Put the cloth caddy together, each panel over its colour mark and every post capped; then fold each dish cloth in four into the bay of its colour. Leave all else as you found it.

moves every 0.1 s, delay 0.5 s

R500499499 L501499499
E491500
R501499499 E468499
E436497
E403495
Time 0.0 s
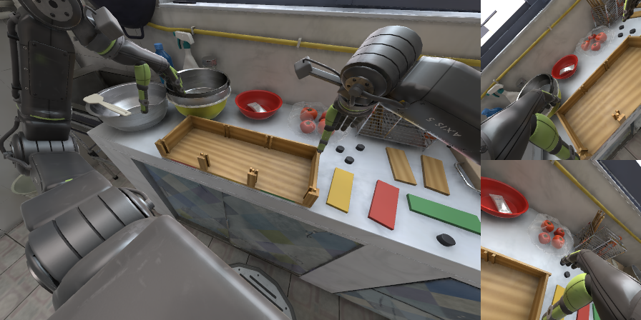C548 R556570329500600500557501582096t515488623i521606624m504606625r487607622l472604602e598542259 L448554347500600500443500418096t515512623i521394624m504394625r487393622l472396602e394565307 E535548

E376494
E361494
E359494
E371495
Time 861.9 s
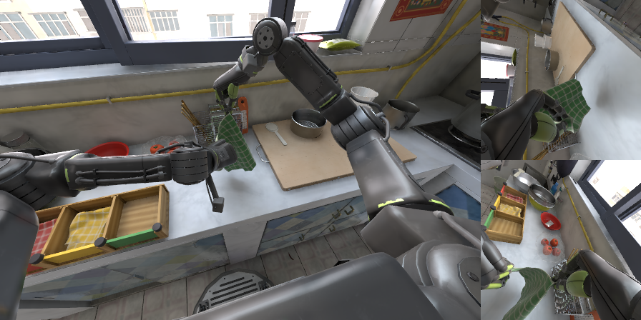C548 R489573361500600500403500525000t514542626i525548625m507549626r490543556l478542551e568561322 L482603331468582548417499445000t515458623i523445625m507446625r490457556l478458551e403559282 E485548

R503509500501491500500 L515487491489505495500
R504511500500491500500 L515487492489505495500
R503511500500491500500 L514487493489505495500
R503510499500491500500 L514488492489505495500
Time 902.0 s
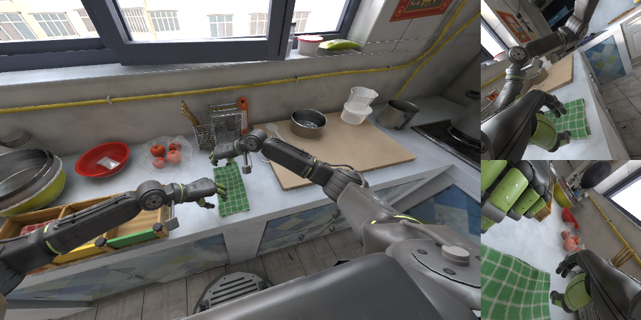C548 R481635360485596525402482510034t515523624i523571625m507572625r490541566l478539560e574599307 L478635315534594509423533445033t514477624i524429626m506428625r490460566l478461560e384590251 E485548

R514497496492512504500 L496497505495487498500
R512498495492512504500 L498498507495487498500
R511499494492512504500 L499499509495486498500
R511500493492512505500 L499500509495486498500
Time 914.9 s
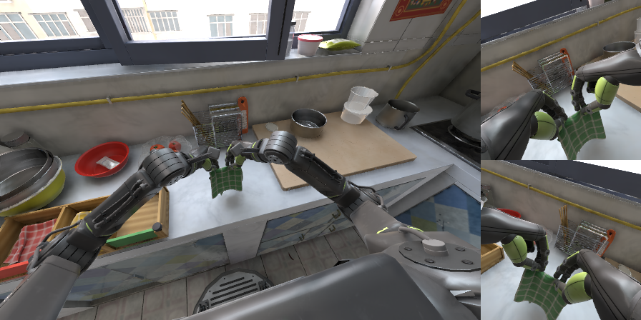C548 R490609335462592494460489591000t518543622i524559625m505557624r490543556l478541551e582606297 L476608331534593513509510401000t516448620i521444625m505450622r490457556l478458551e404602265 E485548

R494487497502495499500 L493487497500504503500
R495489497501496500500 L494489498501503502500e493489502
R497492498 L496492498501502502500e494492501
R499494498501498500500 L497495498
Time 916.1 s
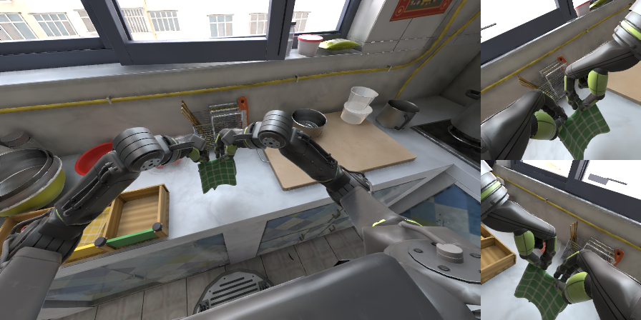C548 R484597333465594494447486584000t518544622i524559625m505557624r490543556l478541551e575601305 L470597329527596511497512401000t516448620i521444625m505450622r490457556l478458551e399593267 E485548

hold
hold
hold
hold
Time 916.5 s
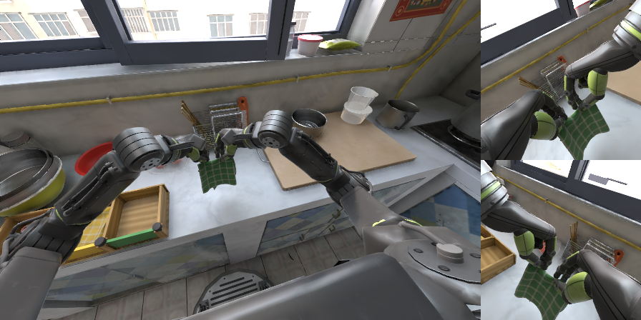C548 R484597333465594494447486584000t518544622i524559625m505557624r490543556l478541551e575601305 L470597329527596511497512401000t516448620i521444625m505450622r490457556l478458551e399593267 E485548

hold
hold
L499503499501500495500
L499507499502500490500
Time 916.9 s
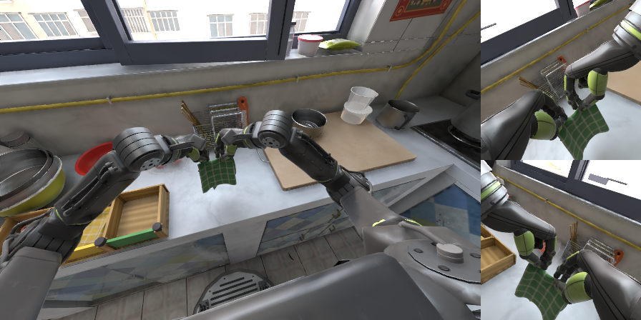C548 R484597333465594494447486584000t518544622i524559625m505557624r490543556l478541551e575601305 L470597329527596511497512401000t516448620i521444625m505450622r490457556l478458551e399593267 E485548

L499512499504500486500t502489494i499513495m501504498r500501502l500501501
L500514499505500485500t500506501i501502498m501495501r500501504l501501503
Ri496482492 L499513499504500487500t499522504i502492500m501486503r500501506l501503506
L500509499502500490500t500519505i501495500m501488504r500501505l501502507
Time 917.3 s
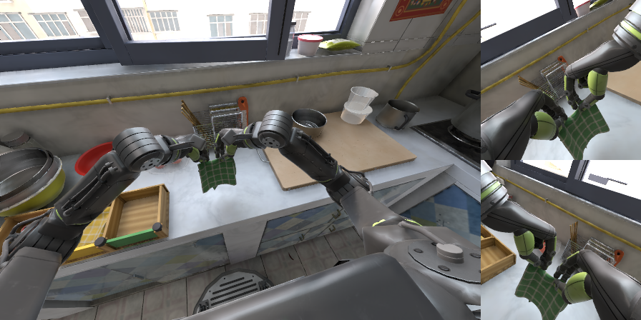C548 R484597333465594494447486584000t518544622i524559625m505557624r490543556l478541551e575601305 L470597329530595511498513401000t516448620i521444625m505450622r490457556l478458551e398594266 E485548

L501505499t499522504i501490501m501486503r500500502
L501502499r500500502l500500502
Lm500495500r500500502l500500501
Li500498500
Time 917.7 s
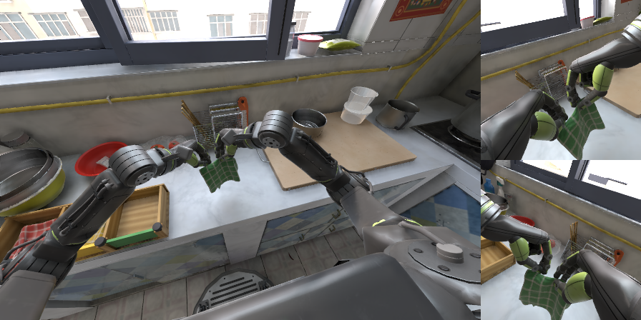C548 R485597333465594494447486584000t518544622i523559625m505557624r490543556l478541551e575601305 L471602329547587516500518402000t516452620i523443625m505447622r490459560l479460554e396603255 E485548

Lr500500502
hold
Lr500501501
Lr500501501
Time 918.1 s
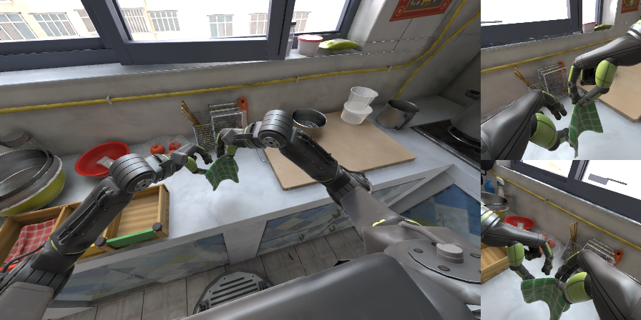C548 R485597333465594494447486584000t517544621i521559625m505557624r490543556l478541551e575601305 L471604329551584517501519402025t515473624i524433626m506433625r490459564l479461559e396605253 E485548

hold
hold
hold
hold
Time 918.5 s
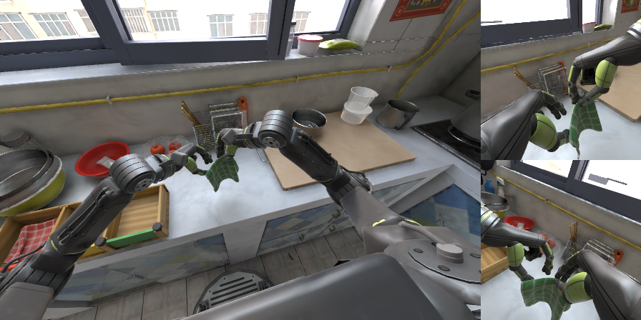C548 R484597333465594494447486584000t517544621i521559625m505557624r490543556l478541551e575601305 L471604329551584517501519402027t515474624i524432625m506432625r490459566l479461559e396605253 E485548

hold
hold
hold
hold
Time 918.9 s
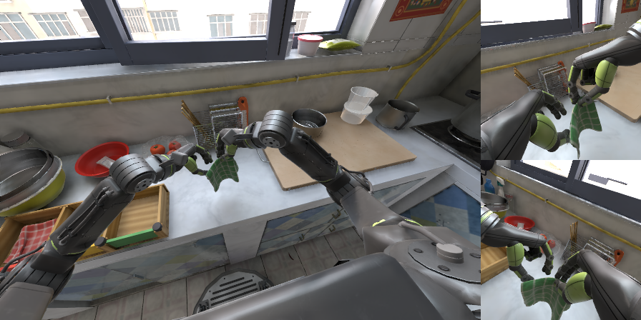C548 R484597333465594494447486584000t517544621i521559625m505557624r490543556l478541551e575601305 L471604329551584517501519402027t515474624i524432625m506432625r490460566l479461559e396605253 E485548

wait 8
L499496498500498498500
L498492497499496497500t500502500i500497500m500497500
L496488496497493496500
L495485495495491494500i500498500
L496486493494489494500
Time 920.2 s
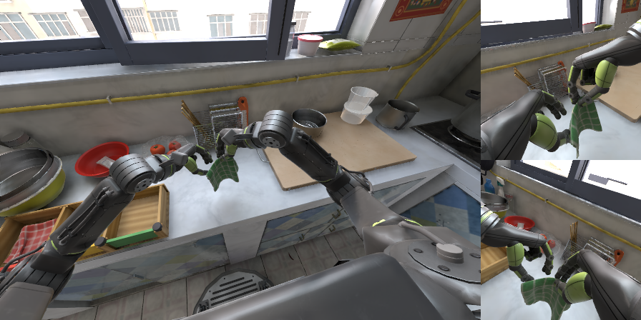C548 R484597333465594494447486584000t517544621i521559625m505557624r490543556l478541551e575601305 L471604329551584517502519402027t515474624i524432625m506432625r490460566l479461559e396605253 E485548

L499491492493489495500t500504500i500496500m500496500
L502495491493489496500
L504497491492488497500i500497500
L505498491491488497500
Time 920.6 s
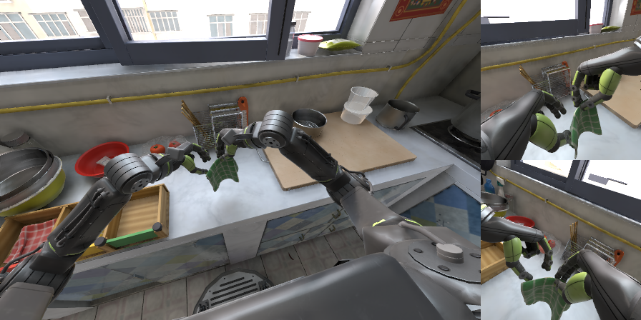C548 R484597333465594494447486584000t517544621i521559625m505557624r490543556l478541551e575601305 L470600328555581518512514402031t515476624i524430625m506430625r490460566l479461559e396605253 E485548

L505499491492489496500
L505502493493491497500
L506506495495493498500
L506511499497496499500
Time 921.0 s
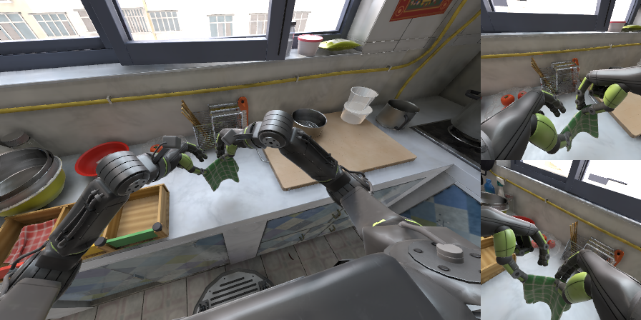C548 R484597333465594494447486584000t517544621i521559625m505557624r490543556l478541551e575601305 L470597325557580520529502404038t515479624i524426625m506426625r490460566l479461559e400606256 E485548

L507514502
L505512503
L503508501
L502504500
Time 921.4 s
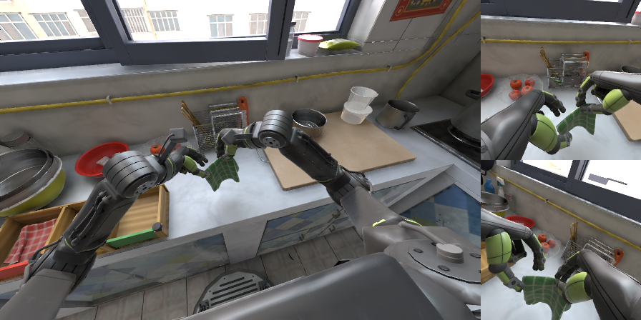C548 R484597333465594494447486584000t517544621i521559625m505557624r490543556l478541551e575601305 L472598322558579520543491410039t515480624i524426625m506426625r490460566l479461559e405607259 E485548

hold
L500499499
hold
Lt500495500i500505500m500505500
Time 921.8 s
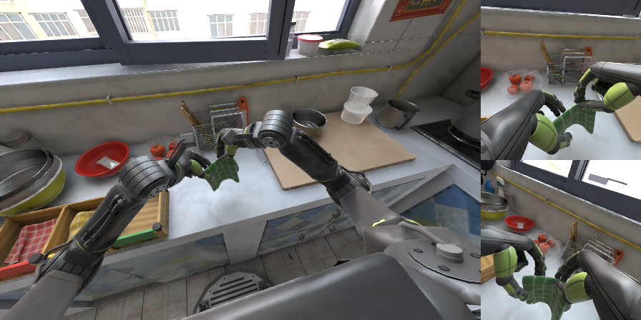C548 R484597333465594494447486584000t517544621i521559625m505557624r490543556l478541551e575601305 L475604323558579519543490410039t515480624i524426625m506426625r490460566l479461559e406610258 E485548

hold
Li500505500m500505500
Lt500497500i500506500m500505500
Lt500497500m500505500
hold
Lt500501500m500501500
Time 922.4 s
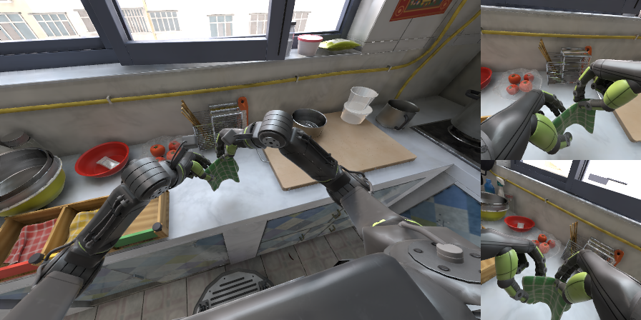C548 R484597333465594494447486584000t517544621i521559625m505557624r490543556l478541551e575601305 L475604323558579519543490410034t515478624i524428626m506428625r490460566l479461559e406610258 E485548

Lt501494499i499504499m500503499r500500499l500500499
Lt500497500i500505500m500505500r499500500l501500500
Li500505500
Lt500498501i500504500m500504500l500500501
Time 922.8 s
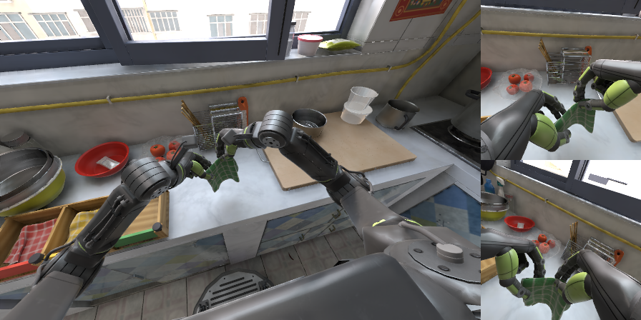C548 R484597333465594494447486584000t517544621i521559625m505557624r490543556l478541551e575601305 L475604323558579519543490410023t515473624i524435626m506435625r490460566l479461559e406610258 E485548

Lt500497501i500505500m500505500
Lt500496500i500505500m500505500r501500500
Lt500495500i500505500m500505500
Lt500494500i500506500m500505500
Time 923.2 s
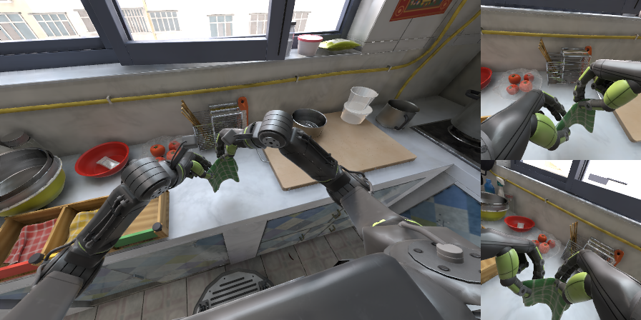C548 R484597333465594494447486584000t517544621i521559625m505557624r490543556l478541551e575601305 L475604323558579519543490410015t515470624i524440625m506439625r490460566l479461559e406610258 E485548

Li500506500m500505500
Lt500494500i500507499m500505500
Lt500492499m500506499
Lt500491498i498506498m500504498
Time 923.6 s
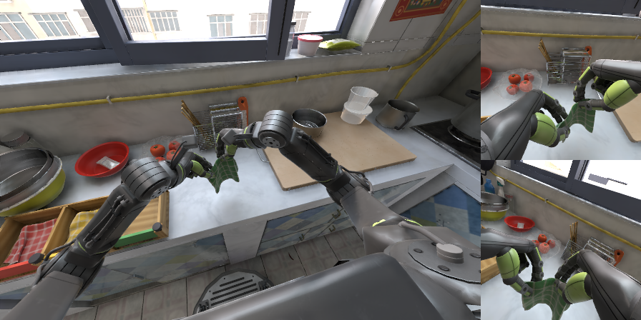C548 R484597333465594494447486584000t517544621i521559625m505557624r490543556l478541551e575601305 L475604323558579519543490410007t515467625i524445626m506444625r490460566l478461560e406610258 E485548

Lt501481493i496511496m499509495r500499498l500500498
Lt502472488i495515493m498514492r500500497l501500497
Lt503469487i494517493m498515492
Lr500500497l501499497
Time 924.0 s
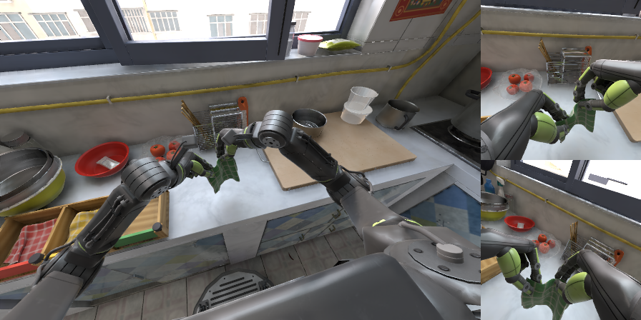C548 R484597333465594494447486584000t517544621i521559625m505557624r490543556l478541551e575601305 L475604324558579519543490410002t515465626i525448626m507448627r490460566l478461560e406610258 E485548

Lt502469487i492514494r500500497
Lm499514492l500500498
Lr499500497l500500498
Ll500500498
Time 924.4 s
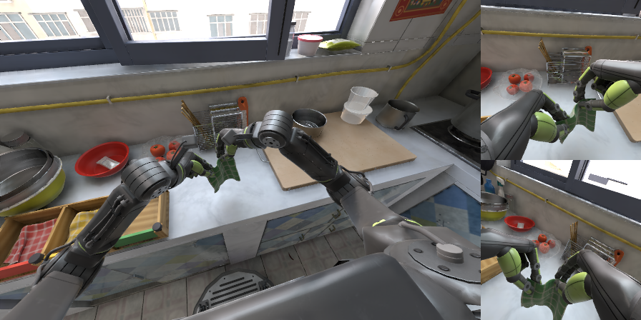C548 R484597333465594494447486584000t517544622i521559625m505557624r490543556l478541551e575601305 L475604324558579519543490411000t516464626i528450626m506448627r491460564l479461557e406610258 E485548

Lr500499497l500499498
Li492514494l500499498
Lr500499498
Ll500499499
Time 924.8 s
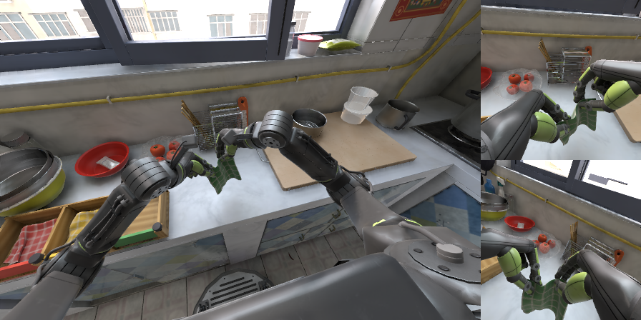C548 R484597333465594494447486584000t517544622i521559625m505557624r490543556l478541551e575601305 L475604324558579519543490411000t517465626i527451625m507450626r491460561l479460555e406610258 E485548

Lr499499499l500499499
R500499499 Li495516493
Lr500499499
Lr500498499
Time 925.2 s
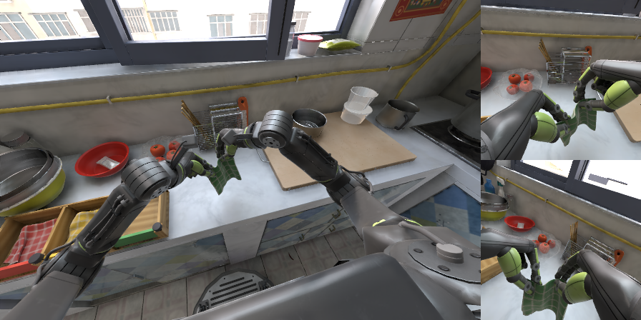C548 R484597333465594494447486584000t517544622i521559625m505557624r490543556l478541551e575601305 L475604324558579519543490411000t516465626i525450626m508450626r490459558l478459552e406610258 E485548

hold
hold
hold
hold
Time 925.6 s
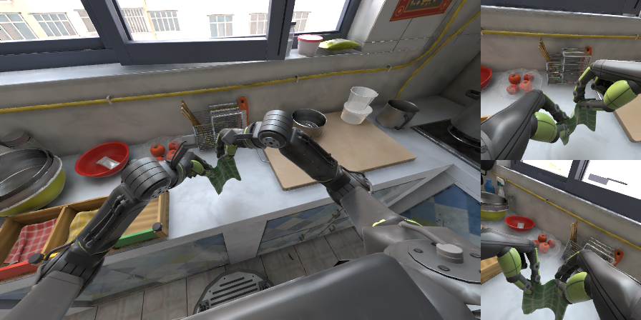C548 R484597333465594494447486584000t517544622i521559625m505557624r490543556l478541551e575601305 L475604324558579519543490410000t516465626i524450626m508450626r490458556l478458551e406610258 E485548

hold
hold
hold
hold
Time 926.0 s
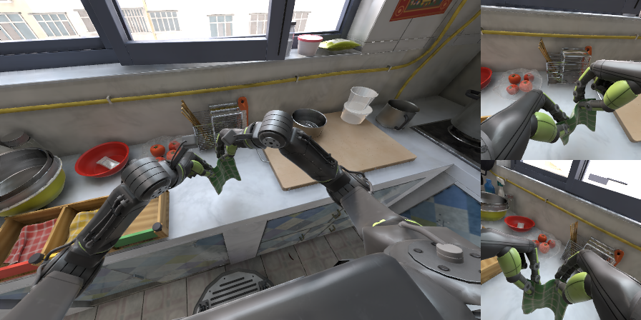C548 R484597333465594494447486584000t517544622i521559625m505557624r490543556l478541551e575601305 L475604324558579519543490410000t516465626i523450626m508450626r490457556l478458551e406610258 E485548

L499498499501501502500
L499498500501503503500
L498497502502506505500
L497495503503508507500
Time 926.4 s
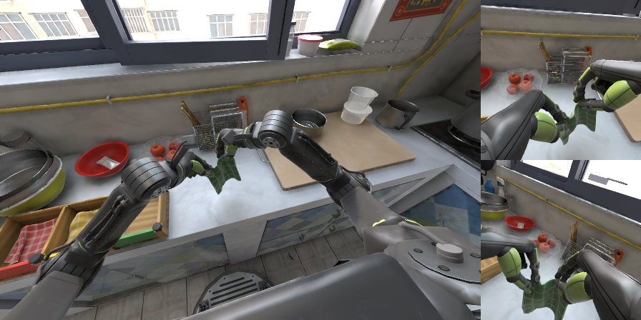C548 R484597333465594494447486584000t517544622i521559625m505557624r490543556l478541551e575601305 L475604324558579519543490410000t516465626i523450626m508450626r490457556l478458551e406610258 E485548

L497494502503509507500e490487505
L497494502503509507500
L497495503503509508500
L497495503503509508500
